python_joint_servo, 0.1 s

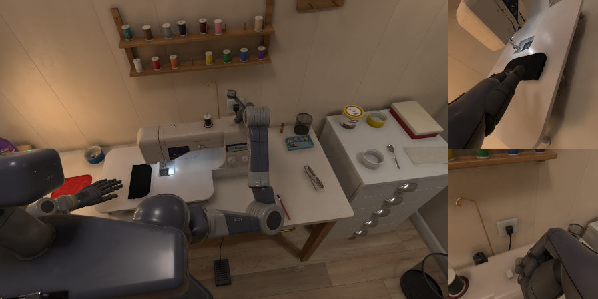R joints 75 67 -44 90 64 -82 46, 529 -452 1078, 35 46 -81, 78 -62 -2, 0, tips 21 44 80, 17 47 124, 6 43 74, -10 40 66, -22 39 59. L joints 34 -12 -25 128 30 -86 -50, 363 123 842, 15 -7 -99, -70 70 -15, 29, tips 56 -104 74, 27 -144 97, 4 -153 101, -18 -145 98, -40 -123 85. Torso joints 545. Base. Camera -173 -343 1749, 64 -5 -77, -12 -99 -4
right.servo_j([1.306, 1.175, -0.775, 1.562, 1.112, -1.438, 0.797])
right.gripper.move(0.000)
right.move_thumb(0.021, 0.044, 0.080)
right.move_index(0.017, 0.047, 0.124)
right.move_middle(0.006, 0.043, 0.074)
right.move_ring(-0.010, 0.040, 0.066)
right.move_little(-0.022, 0.039, 0.059)
left.servo_j([0.599, -0.201, -0.444, 2.232, 0.520, -1.508, -0.867])
left.gripper.move(0.029)
left.move_thumb(0.056, -0.104, 0.074)
left.move_index(0.027, -0.144, 0.097)
left.move_middle(0.004, -0.153, 0.101)
left.move_ring(-0.018, -0.145, 0.098)
left.move_little(-0.040, -0.123, 0.085)
torso.move(0.545)
base.move(0.000, 0.000, 0.000)

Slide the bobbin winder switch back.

right.servo_j([1.293, 1.165, -0.782, 1.541, 1.095, -1.415, 0.785])
right.move_thumb(0.021, 0.044, 0.081)
right.move_index(0.017, 0.048, 0.125)
left.servo_j([0.599, -0.202, -0.443, 2.233, 0.520, -1.508, -0.868])
left.move_index(0.027, -0.143, 0.098)
left.move_little(-0.040, -0.122, 0.085)
